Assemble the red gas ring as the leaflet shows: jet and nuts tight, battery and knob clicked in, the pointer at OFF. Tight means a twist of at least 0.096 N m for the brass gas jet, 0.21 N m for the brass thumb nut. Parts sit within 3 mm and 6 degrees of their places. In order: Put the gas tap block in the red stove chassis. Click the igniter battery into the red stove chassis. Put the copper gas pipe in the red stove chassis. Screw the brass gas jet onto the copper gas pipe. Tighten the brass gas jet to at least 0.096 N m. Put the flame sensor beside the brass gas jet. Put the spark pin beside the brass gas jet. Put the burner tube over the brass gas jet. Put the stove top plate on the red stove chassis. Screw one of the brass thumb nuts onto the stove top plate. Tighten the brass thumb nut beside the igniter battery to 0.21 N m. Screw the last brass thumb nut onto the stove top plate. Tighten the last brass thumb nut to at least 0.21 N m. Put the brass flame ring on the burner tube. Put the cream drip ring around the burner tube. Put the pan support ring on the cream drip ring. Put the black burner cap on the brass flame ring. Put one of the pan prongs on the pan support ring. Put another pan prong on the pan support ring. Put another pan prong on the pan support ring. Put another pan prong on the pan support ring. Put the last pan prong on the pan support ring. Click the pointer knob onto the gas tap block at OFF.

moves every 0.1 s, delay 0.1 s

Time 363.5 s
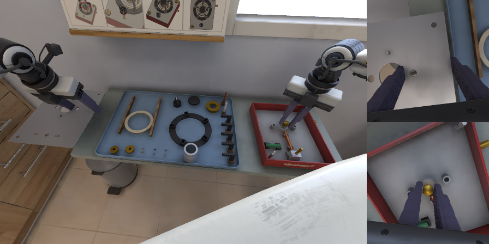C552 R594620340500600500574500433020e630535276 L412611350503595531599500490081e387537258 E480552

R500500500500553500500
R500500500500553500500
R500500500500552500500
R500500500500552500500
R500500500501552500500
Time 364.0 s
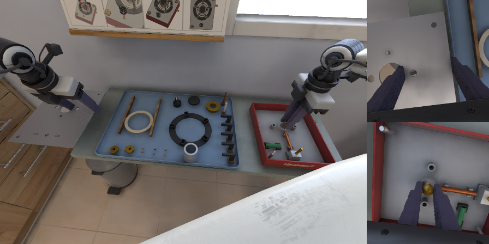C552 R594620340500600499484499401020e630535276 L412611350503595531599500490081e387537258 E480552

R500500500501552500500
R499500500500552500500
R500500500500553500500
R500500500500553500500
R500500500500552500500
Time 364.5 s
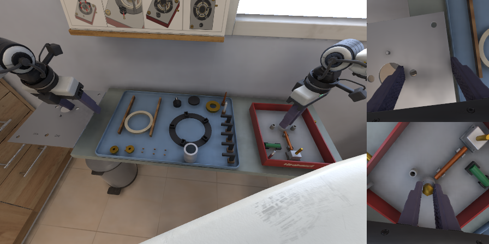C552 R594620340500600500408500460020e630535276 L412611350503595531599500490081e387537258 E480552

R500500500500552500500
R500500500501552500500
R500500500501552500500
R500500500500552500500
R500500500500552500500
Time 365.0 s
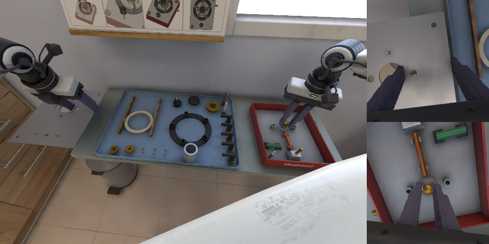C552 R594620340500600500416500554020e630535276 L412611350503595531599500490081e387537258 E480552

R500500500500553500500
R500500500500553500500
R499500500500552500500
R499500500500550500500
R500500500500543500500
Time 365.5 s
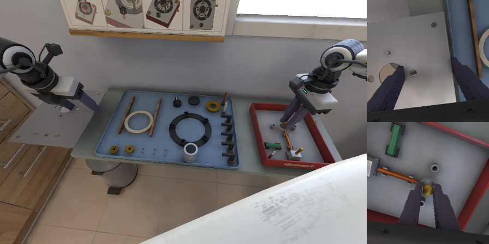C552 R594620340500600500508500600020e630535276 L412611350503595531599500490081e387537258 E480552

R500500500500534500500
R500500500500519500500
hold
hold
R500500500500500500507
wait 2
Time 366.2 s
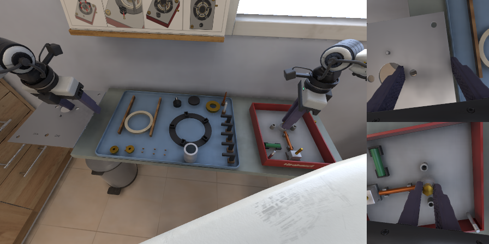C552 R594620340500600500539500592020e630535276 L412611350503595531599500490081e387537258 E480552

hold
hold
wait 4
R500500500500498500500
R500500500500487500500
R500500500500474500500
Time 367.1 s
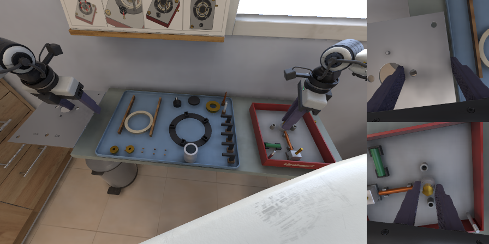C552 R594620340500600500538500592027e630535276 L412611350503595531599500490081e387537258 E480552

R500500499500461500500
R500500499500452501500
R500500500500448501500
R500500500500448500500
R500500500500448500500
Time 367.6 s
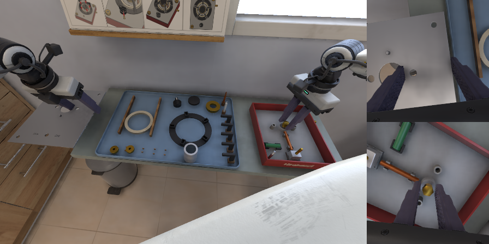C552 R594620340500600500465500594027e630535276 L412611350503595531599500490081e387537258 E480552

R500500500500448500500
R500500500500448500500
R500500500500447500500
R501500500500447500500
R501500499500448501500
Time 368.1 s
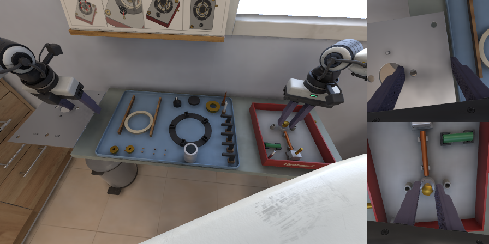C552 R594620340500600499402500522027e630535277 L412611350503595531599500490081e387537258 E480552

R500500499500448501500
R500500500500448500500
R500500500500448500500
R500500500500448500500
R500499500500448500500
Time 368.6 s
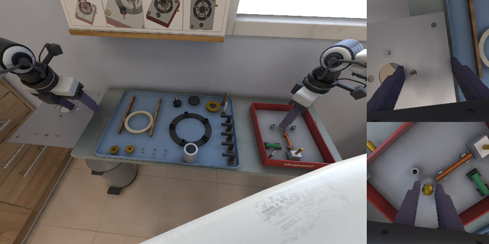C552 R594620340500600499435500424027e630535276 L412611350503595531599500490081e387537258 E480552

R500499500500448500500
R500500500500448501500
R500500500500448501500
R500500500500448500500
R500500500500447500500
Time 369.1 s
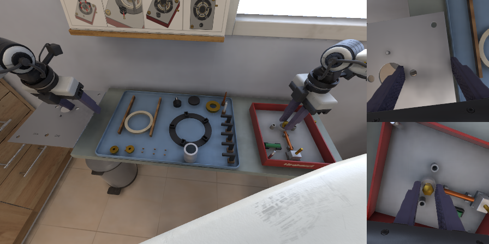C552 R594620340500600500528500404027e630535276 L412611350503595531599500490081e387537258 E480552

R500500499500447500500
R500500499500448500500
R500500500500448500500
R501500500500449500500
R501500500500457500500
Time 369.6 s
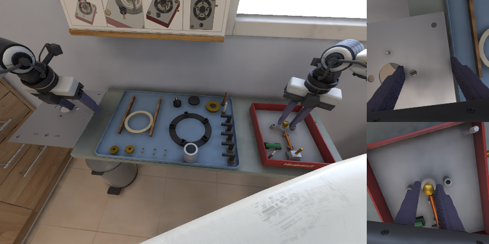C552 R594620339500600500596500471027e630535276 L412611350503595531599500490081e387537258 E480552

R500500500500467500500
R500500500500481500500
hold
hold
hold
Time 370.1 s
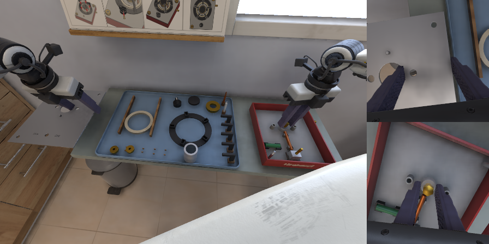C552 R594620340500600500599500512027e630535276 L412611350503595531599500490081e387537258 E480552

R500500500500500500497
hold
hold
R500500500500500500497
hold
R500500500500500500497
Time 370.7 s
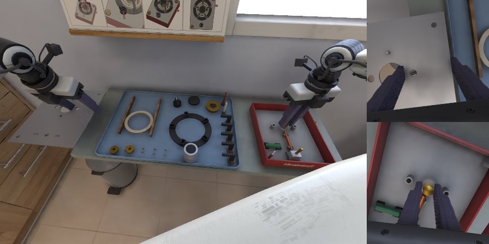C552 R594620340500600500599500512020e630535276 L412611350503595531599500490081e387537258 E480552

hold
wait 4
R499501500500502500500
R499501500500514500500
R499501500500527500500
R500501500500539500500
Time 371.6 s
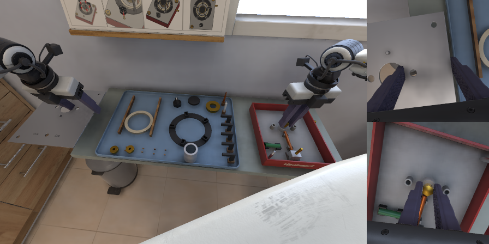C552 R594620340500600500600499492020e630535277 L412611350503595531599500490081e387537258 E480552

R499501499501548500500
R499500499501552500500
R499500499500552501500
R499500499500552501500
R499500500500553501500
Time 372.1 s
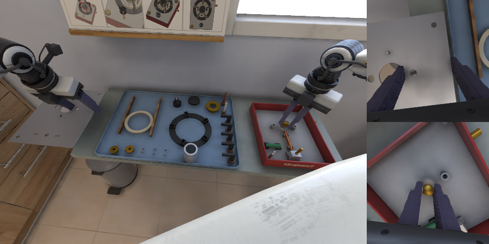C552 R594620340501600500551500414020e630534276 L412611350503595531599500490081e387537258 E480552

R499500500500553501500
R499500500500552500500
R499500500500552500500
R499500500500552501500
R499500500500552501500
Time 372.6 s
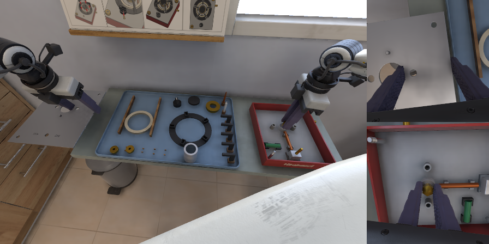C552 R594620340501600500465500406020e630535276 L412611350503595531599500490081e387537258 E480552

R499500500500552500500
R499500500501553500500
R499500500501553500500
R499500500500552501500
R499500500500552501500
